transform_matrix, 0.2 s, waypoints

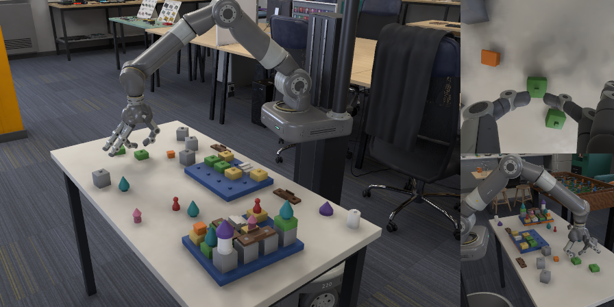R 668 -77 51, 0 -1 -100, 97 25 0, 21, tips 0 -24 158, 30 124 158, 0 21 160, -30 125 157. Base. Camera 854 1399 684, -32 -85 -42, -94 35 0
matrix: -0.250 0.968 -0.001 0.668 0.968 0.250 -0.005 -0.077 -0.005 -0.002 -1.000 0.051; gripper: 0.021; thumb: 0.000 -0.024 0.158; index: 0.030 0.124 0.158; middle: 0.000 0.021 0.160; ring: -0.030 0.125 0.157
base: 0.000 0.000 0.000

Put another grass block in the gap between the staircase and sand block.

matrix: -0.250 0.968 0.000 0.668 0.968 0.250 -0.005 -0.078 -0.005 -0.001 -1.000 0.044; thumb: 0.000 -0.023 0.158; index: 0.030 0.124 0.157
